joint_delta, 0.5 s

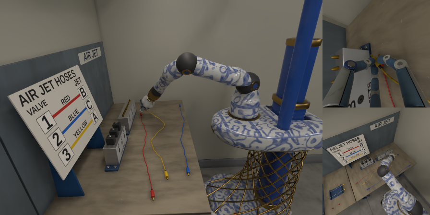R joints -19 64 -51 99 -57 -11 -69, 641 -278 54, 48 -54 -69, -47 51 -73, 8, tips 0 -11 145, 13 3 145, -11 2 145. Torso joints 508. Base. Camera 448 884 572, 5 -91 -41, -100 -3 -6

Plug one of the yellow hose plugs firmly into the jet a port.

R371565362622642231327492t500502499i486496493m514498493 B500500500
